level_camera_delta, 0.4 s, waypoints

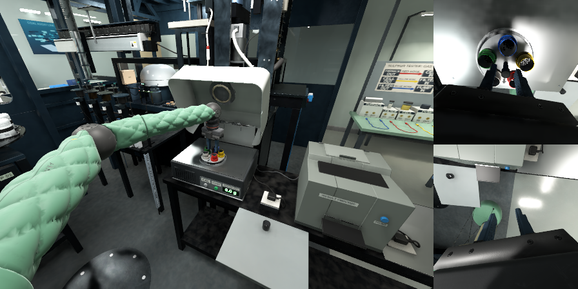R 528 243 295, -1 100 0, 99 1 -12, 41. L -22 456 813, 0 100 0, 84 0 -54, 38. Base. Head 2 28. Camera 1417, 0 47 88, 100 0 0

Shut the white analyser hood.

R500500500 L496468495503498497540 B500500500 E500501
